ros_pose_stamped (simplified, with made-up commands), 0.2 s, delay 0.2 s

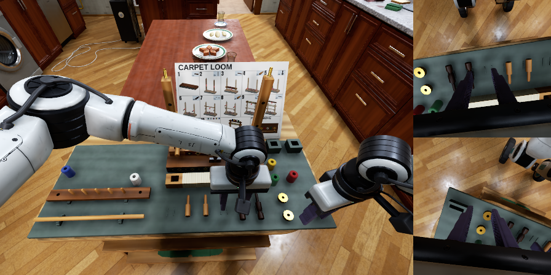R 323 -277 104, 1 0 -100, -28 96 0, 42. L 361 -72 84, -1 1 -100, -3 100 1, 42. Base. Head 0 49. Camera 148 0 612, 66 0 -75, 0 -100 0
right_pose: {position: {x: 0.3233, y: -0.2768, z: 0.1040}, orientation: {x: -0.140, y: 0.990, z: -0.001, w: 0.005}}
right_gripper: {position: 0.0416}
left_pose: {position: {x: 0.3614, y: -0.0724, z: 0.0836}, orientation: {x: 0.015, y: -1.000, z: -0.003, w: 0.003}}
left_gripper: {position: 0.0415}
base: {forward: 0.0000, left: 0.0000, turn_left: 0.000}
head: {pan: -0.001, tilt: 0.851}

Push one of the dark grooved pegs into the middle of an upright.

right_pose: {position: {x: 0.3061, y: -0.2983, z: 0.1005}, orientation: {x: -0.017, y: 1.000, z: -0.001, w: -0.002}}
left_pose: {position: {x: 0.3622, y: -0.1085, z: 0.0677}, orientation: {x: 0.014, y: -1.000, z: 0.002, w: -0.001}}
